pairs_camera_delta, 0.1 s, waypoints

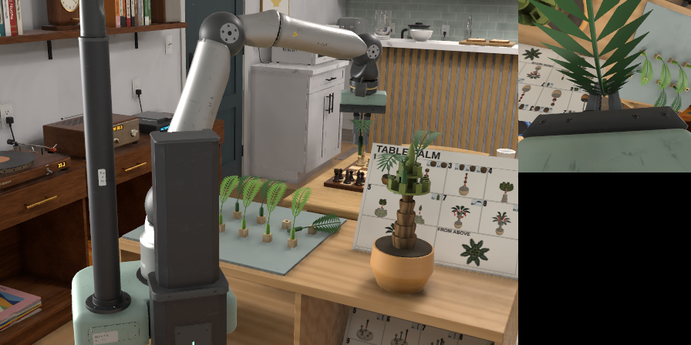R 254 -83 1612, 0 94 33, -99 -5 14, 11. Base. Camera 686, 2 -96 -28

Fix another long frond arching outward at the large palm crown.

position x=+6 y=+1 z=-16 rotation rx=+0.0 ry=+7.4 rz=+2.2 grip=-11 | base forward=+0 left=+0 turn_left=+0.0
